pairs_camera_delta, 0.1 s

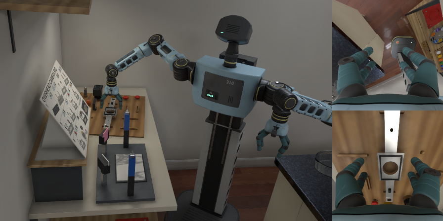R -331 -29 1913, -8 90 43, -99 -5 -9, 98, tips 19 -57 131, 19 57 131, -19 57 132, -19 -57 131. L 416 154 1261, -9 88 46, -89 -28 37, 60, tips 19 38 131, 19 -38 131, -19 -37 131, -19 38 131. Base. Camera 978, 9 -88 -46

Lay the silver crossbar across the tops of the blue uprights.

R: position x=-10 y=+1 z=+29 rotation rx=+1.3 ry=+0.3 rz=+0.9 grip=+1 thumb thumb_x=+0 thumb_y=+0 thumb_z=+0 index index_x=+0 index_y=+0 index_z=+0 middle middle_x=+0 middle_y=+0 middle_z=+0 ring ring_x=+0 ring_y=+0 ring_z=+1 | L: grip=+1 thumb thumb_x=+0 thumb_y=+0 thumb_z=+0 index index_x=+0 index_y=+1 index_z=+0 middle middle_x=+0 middle_y=+0 middle_z=+0 ring ring_x=+0 ring_y=+0 ring_z=+0 | base forward=+0 left=+0 turn_left=+0.0
